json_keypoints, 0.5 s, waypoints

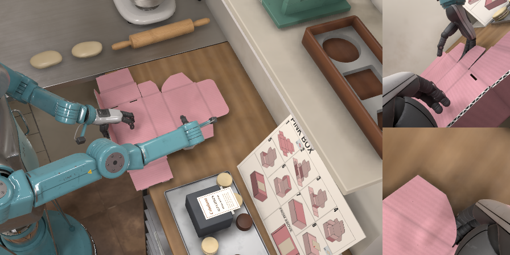R 636 0 958, 14 92 -38, -5 -37 -93, 50, tips 15 14 125, 21 79 126, 4 79 126. L 428 66 947, 26 0 -96, -96 0 -26, 70, tips 15 -4 124, 22 -89 125, 4 -89 125. Base. Camera 242 -851 2353, 25 50 -83, 93 -37 6
{"right": {"points": [619.4, -109.6, 1003.0, 637.4, 13.5, 990.2, 634.0, -12.9, 925.0], "thumb": [14.9, 13.9, 124.5], "index": [20.6, 79.3, 125.5], "middle": [4.0, 79.5, 125.6]}, "left": {"points": [396.1, 65.9, 1062.5, 384.4, 65.9, 935.0, 470.9, 65.9, 958.6], "thumb": [15.2, -4.2, 124.1], "index": [21.6, -88.8, 125.4], "middle": [3.8, -88.8, 125.3]}, "base": [0.0, 0.0, 0.000]}

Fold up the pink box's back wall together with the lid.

{"right": {"points": [619.1, -110.6, 1000.8, 637.3, 12.9, 989.3, 633.7, -14.2, 922.0], "thumb": [14.9, 14.4, 124.4], "middle": [3.2, 84.2, 125.5]}, "left": {"points": [405.4, 67.0, 1053.9, 393.6, 66.9, 926.3, 480.4, 66.9, 950.0], "thumb": [15.6, -3.8, 124.1], "index": [21.6, -89.0, 125.4], "middle": [3.8, -89.0, 125.3]}, "base": [-0.1, 0.0, 0.000]}
